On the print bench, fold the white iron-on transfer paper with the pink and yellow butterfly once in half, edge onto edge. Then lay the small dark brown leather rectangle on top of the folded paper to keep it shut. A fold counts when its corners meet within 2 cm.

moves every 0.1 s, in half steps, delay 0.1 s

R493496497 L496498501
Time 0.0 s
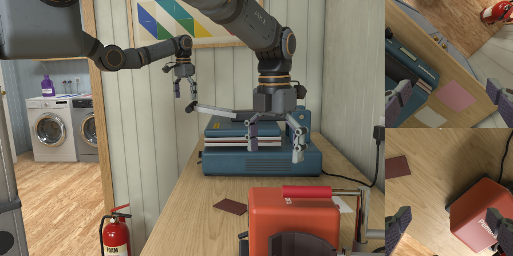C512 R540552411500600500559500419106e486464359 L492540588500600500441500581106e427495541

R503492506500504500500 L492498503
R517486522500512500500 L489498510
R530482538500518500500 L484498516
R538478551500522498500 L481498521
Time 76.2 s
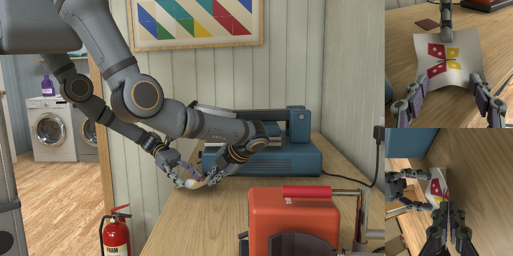C512 R511589479454571554546571447001e470518414 L494596498560540431424501434064e405518511

hold
hold
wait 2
L498498498500500500505
L498500498500500500510
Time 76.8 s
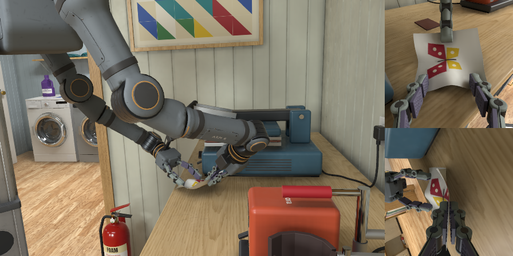C512 R511589479454571554546571447001e470518414 L494596498560540431424500435064e405518511

L500500498
L500500498
hold
hold
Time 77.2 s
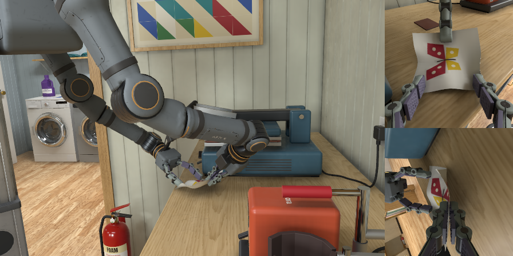C512 R511589479454571554546571447001e470518414 L494596498560540431424500435073e405518511

hold
hold
L498494498
hold
hold
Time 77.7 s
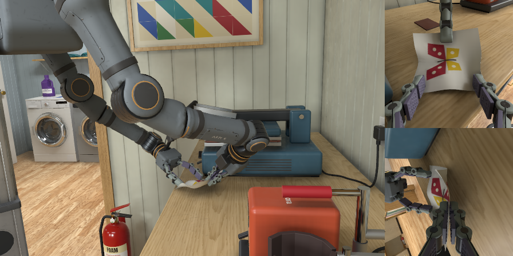C512 R511589479454571554546571447001e470518414 L494596498560540431424500435074e405518511

L498496500
hold
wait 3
L496482501500502502500
L496466501500502502484
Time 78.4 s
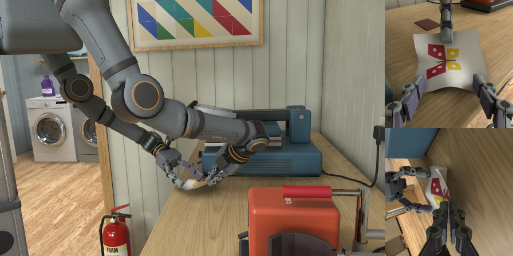C512 R511589479454571554546571447001e470518414 L494596498560540431424500435074e405518511

L494452501
L490450503500500500462
L491460505
L491472505
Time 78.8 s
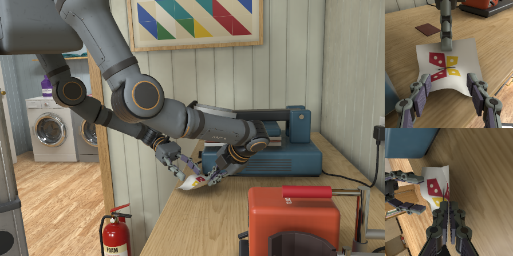C512 R511589479454571554546571447001e470518414 L493589498559541431424500435050e400520506

hold
L496492503
hold
L496498501500500500486
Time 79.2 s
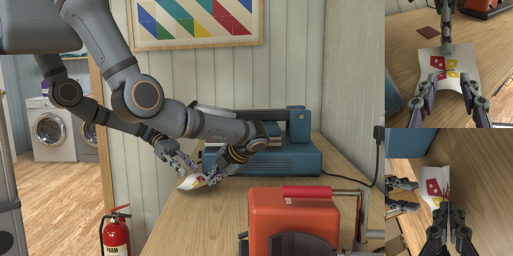C512 R511589479454571554546571447001e470518414 L493587499559541431424500435036e398521505

hold
hold
hold
hold
hold
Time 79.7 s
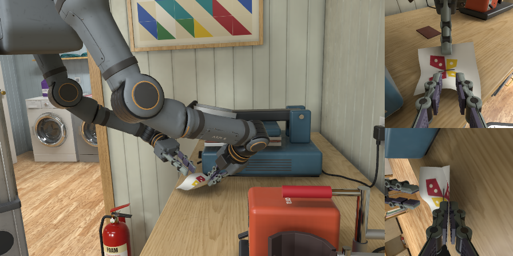C512 R511589479454571554546571447001e470518414 L493587499559541431424500435022e398521505

L498500500
L498506500
L498514500
L498524500
L498532500
